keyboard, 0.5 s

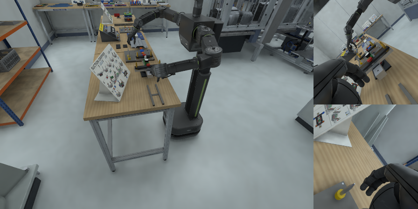R -236 547 1503, 1 100 0, -80 0 -60, 35, tips 12 15 105, 20 63 105, 5 63 105, -9 34 55, -18 32 50. L 10 524 849, -8 94 33, 23 34 -91, 52, tips 13 -7 105, 20 -71 106, 6 -72 105, -9 -34 55, -18 -33 50. Base. Camera 1595, 1 67 74, 100 -2 0

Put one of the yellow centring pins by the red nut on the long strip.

R> a41 f31 w14 q2
